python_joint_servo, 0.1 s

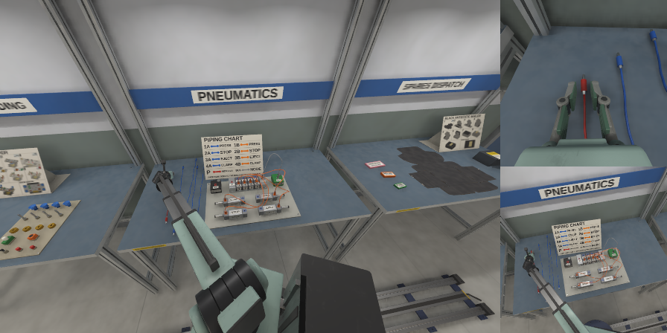R joints 36 77 167 167 -40 -31 -130, 770 -613 28, 41 -70 -58, -86 -51 0, 24. Torso joints 712. Base. Camera -23 88 852, 20 -74 -65, -96 -27 0
arm.servo_j([0.627, 1.338, 0.167, 0.167, -0.694, -0.534, -2.273])
arm.gripper.move(0.024)
torso.move(0.712)
base.move(0.000, 0.000, 0.000)

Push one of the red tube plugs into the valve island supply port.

arm.servo_j([0.631, 1.324, 0.173, 0.173, -0.704, -0.521, -2.261])
